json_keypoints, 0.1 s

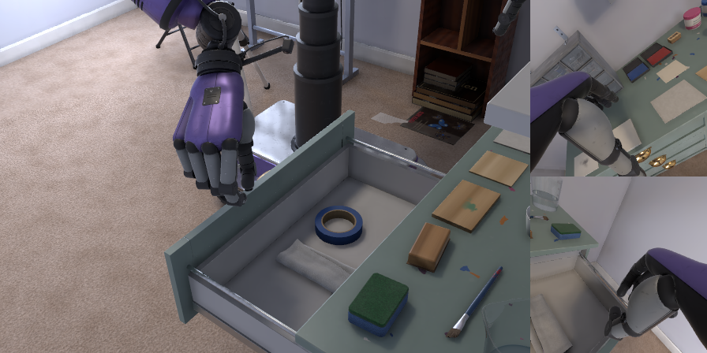R 466 -867 234, 23 -5 -97, 45 -88 16, 12, tips 30 55 196, 30 110 198, 11 76 130, -17 70 116, -37 69 104. L 752 -136 355, 0 0 -100, -100 0 0, 168, tips 26 19 216, 37 -182 218, 7 -183 219, -22 -184 213, -49 -181 180. Camera 1124 -1505 979, -54 58 -61, 76 65 -6
{"right": {"points": [438.5, -860.7, 350.2, 459.0, -853.0, 231.1, 473.7, -881.3, 236.1], "thumb": [29.5, 54.6, 195.6], "index": [30.0, 110.4, 198.0], "middle": [10.8, 75.7, 129.8], "ring": [-17.3, 70.0, 115.9], "little": [-37.1, 68.5, 104.3]}, "left": {"points": [753.1, -136.0, 475.1, 658.5, -135.7, 355.6, 846.5, -135.7, 354.7], "thumb": [26.4, 18.6, 216.2], "index": [36.8, -182.5, 218.3], "middle": [7.0, -183.1, 219.2], "ring": [-21.9, -184.0, 212.8], "little": [-49.0, -180.9, 179.9]}}

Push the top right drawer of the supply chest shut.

{"right": {"points": [382.6, -873.9, 351.7, 405.5, -866.8, 233.0, 422.8, -893.2, 239.1], "thumb": [29.8, 54.4, 195.3], "index": [30.0, 110.1, 198.1], "middle": [10.7, 76.0, 130.3], "ring": [-17.4, 70.0, 115.8], "little": [-36.8, 67.8, 104.1]}, "left": {"points": [751.8, -135.6, 475.6, 657.9, -135.7, 355.5, 845.9, -135.7, 355.7]}}
